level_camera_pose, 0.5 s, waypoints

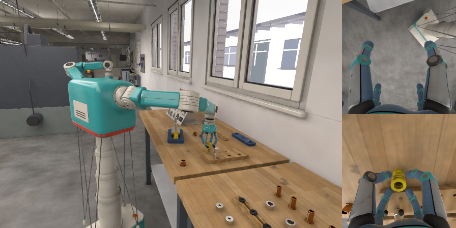R 231 478 1107, 0 100 -1, 83 0 -56, 45, tips 0 -29 123, 29 0 123, 0 29 123, -29 0 123. L -516 251 1672, 0 100 0, 72 0 -69, 126, tips 0 73 123, 73 0 123, 0 -73 123, -73 0 123. Base. Camera 529, 0 26 97, 100 -1 0
R558620527500600499583500444045t500500500i500500500m500500500r500500500 L371563668500600500572500431126t500500500i500500500m500500500r500500500 B500500500

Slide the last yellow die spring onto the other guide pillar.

R558620527500600499583500444030t500507500i492500500m500493500r510500500
